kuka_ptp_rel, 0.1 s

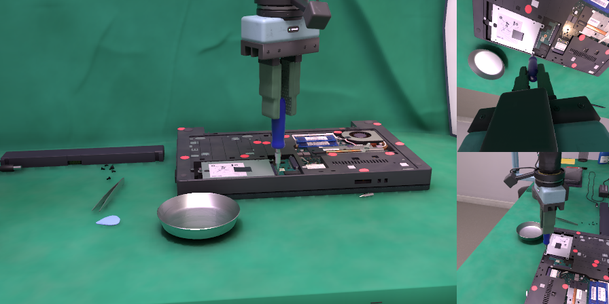R joints -13 36 105 0 90 -106, 475 113 134, 0 0 -100, 87 50 0, 19. Camera 350 -612 337, 7 94 -34, 100 -8 -2

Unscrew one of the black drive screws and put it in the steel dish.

PTP_REL {A1 0.00, A2 0.00, A3 -0.21, A4 0.00, A5 0.06, A6 -6.44}
GRIP(9.6)
